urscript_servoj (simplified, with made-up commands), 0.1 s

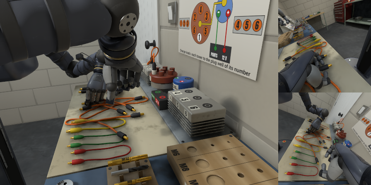R joints 35 82 -33 113 117 -74 -42, 390 -309 144, -16 6 -98, 34 94 0, 11, tips 17 28 106, 17 66 108, 6 43 74, -10 40 66, -21 39 59. L joints 26 25 -47 115 76 -89 -28, 297 13 0, -33 1 -94, 13 99 -4, 13, tips 17 -27 106, 17 -67 107, 6 -43 74, -10 -40 66, -21 -39 59. Torso joints 705. Base. Camera 372 -721 321, 18 91 -37, 98 -21 -6
right: servoj([0.6115, 1.4247, -0.5701, 1.9777, 2.0372, -1.2862, -0.7373])
right: rq_move(225)
right: set_thumb([0.017, 0.028, 0.106])
right: set_index([0.017, 0.066, 0.108])
right: set_middle([0.006, 0.043, 0.074])
right: set_ring([-0.010, 0.040, 0.066])
right: set_little([-0.021, 0.039, 0.059])
left: servoj([0.4560, 0.4377, -0.8192, 2.0025, 1.3312, -1.5543, -0.4848])
left: rq_move(222)
left: set_thumb([0.017, -0.027, 0.106])
left: set_index([0.017, -0.067, 0.107])
left: set_middle([0.006, -0.043, 0.074])
left: set_ring([-0.010, -0.040, 0.066])
left: set_little([-0.021, -0.039, 0.059])
set_torso([0.705])
set_base([0.000, 0.000, 0.0000])

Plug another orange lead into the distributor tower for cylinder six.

right: rq_move(224)
right: set_ring([-0.010, 0.041, 0.067])
left: servoj([0.4554, 0.4378, -0.8200, 2.0027, 1.3300, -1.5540, -0.4850])
left: rq_move(221)
left: set_thumb([0.017, -0.028, 0.106])
left: set_middle([0.006, -0.044, 0.075])
left: set_ring([-0.010, -0.041, 0.066])
set_base([0.000, 0.000, 0.0002])
